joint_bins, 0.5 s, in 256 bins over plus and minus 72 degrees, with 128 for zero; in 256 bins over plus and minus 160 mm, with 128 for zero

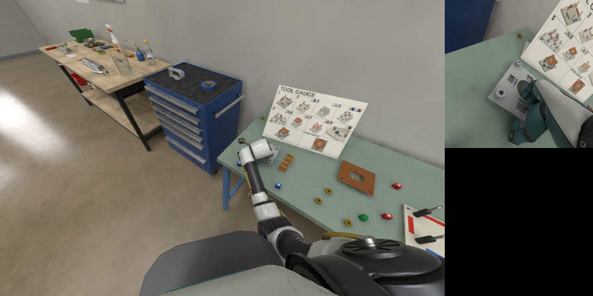R joints 17 3 85 -23 -75 46, 516 -324 847, 0 0 -100, 70 -71 0, 30, tips 15 16 107, 16 78 107, 6 43 74, -10 40 66, -21 39 59. Torso joints 402. Base. Head -12 48. Camera 73 -19 1503, 65 -14 -75, -21 -98 0

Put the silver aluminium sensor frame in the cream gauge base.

128 128 128 128 128 128 21 129 140 125 130 115 124 128 129 126 128 128 125 128 128 126 128 128 128 128 128 128
